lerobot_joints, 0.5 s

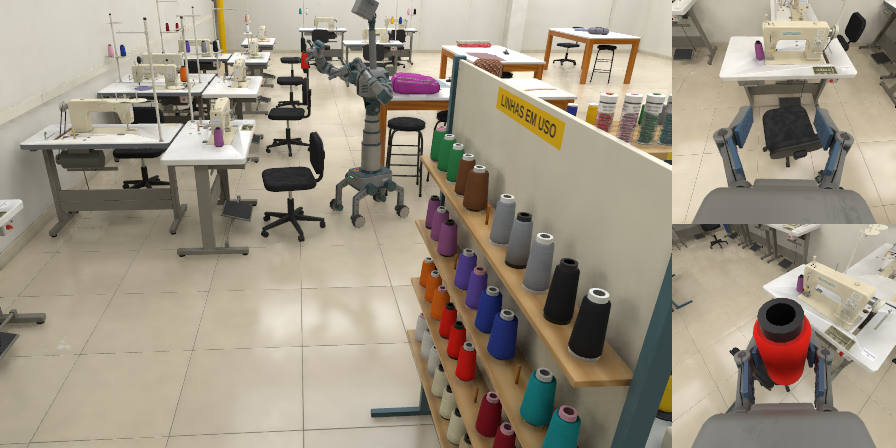R joints 108 71 -56 121 88 -71 31, 480 -264 521, 82 39 -42, 43 -91 0, 48. L joints 88 60 -41 131 75 -76 41, 477 172 462, 78 -45 -44, -50 -87 0, 78. Torso joints 301. Base. Camera 2250 3579 1119, -43 -80 -43, -88 47 1
{"right_j1.pos": 108.4, "right_j2.pos": 71.3, "right_j3.pos": -55.5, "right_j4.pos": 121.3, "right_j5.pos": 87.8, "right_j6.pos": -70.7, "right_j7.pos": 31.4, "right_grip.pos": 51, "left_j1.pos": 87.9, "left_j2.pos": 59.7, "left_j3.pos": -40.5, "left_j4.pos": 130.9, "left_j5.pos": 74.8, "left_j6.pos": -75.7, "left_j7.pos": 40.6, "left_grip.pos": 81, "t1.pos": 300.9, "forward.pos": 0.0, "left.pos": 0.0, "turn_left.pos": 0.0}

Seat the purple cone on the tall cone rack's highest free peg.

{"right_j1.pos": 108.5, "right_j2.pos": 71.0, "right_j3.pos": -55.6, "right_j4.pos": 121.2, "right_j5.pos": 87.6, "right_j6.pos": -70.9, "right_j7.pos": 31.5, "right_grip.pos": 40, "left_j1.pos": 87.7, "left_j2.pos": 59.9, "left_j3.pos": -40.5, "left_j4.pos": 130.8, "left_j5.pos": 74.9, "left_j6.pos": -75.5, "left_j7.pos": 40.4, "left_grip.pos": 81, "t1.pos": 300.9, "forward.pos": 13.3, "left.pos": 120.4, "turn_left.pos": -9.5}
